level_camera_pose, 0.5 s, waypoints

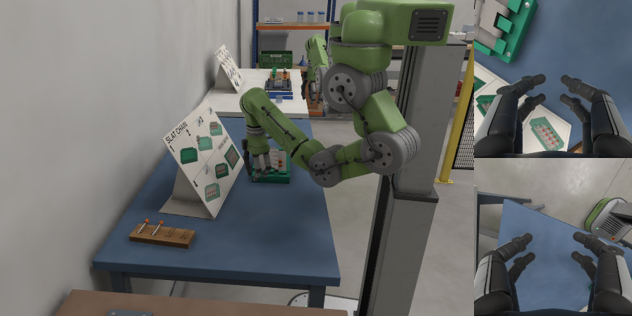R 351 507 1729, -1 100 0, 29 0 -96, 64, tips 18 -40 147, 18 40 147, -18 40 147, -18 -40 147. L 59 575 1091, 5 100 6, 39 4 -92, 23, tips 18 19 146, 18 -19 147, -18 -20 146, -18 20 147. Base. Camera 672, -1 43 90, 100 2 0
R588627682499600500529500404064t500500500i500500500m500500500r500500500 L515644523505600506539504408023t500500500i500500500m500500500r500500500 B500500500

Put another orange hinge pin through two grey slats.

L488640483485598484575501434022t500501500
